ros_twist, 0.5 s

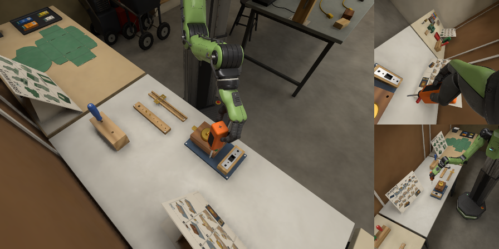R 666 -270 289, 12 -41 -91, 96 28 1, 26, tips 15 27 123, 22 60 124, 3 76 126, -12 74 121. Base. Camera 923 -481 806, -51 18 -84, 32 95 1

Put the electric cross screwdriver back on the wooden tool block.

twist: {linear: {x: -0.105, y: -0.119, z: 0.013}, angular: {x: 0.03, y: 0.01, z: -0.42}}
gripper: {position: 0.012}
thumb: {thumb_x: 0.000, thumb_y: 0.000, thumb_z: 0.000}
index: {index_x: 0.000, index_y: 0.000, index_z: 0.000}
middle: {middle_x: 0.000, middle_y: 0.000, middle_z: 0.000}
ring: {ring_x: 0.000, ring_y: 0.000, ring_z: 0.000}
cmd_vel: {linear: {x: 0.000, y: 0.000}, angular: {z: 0.000}}
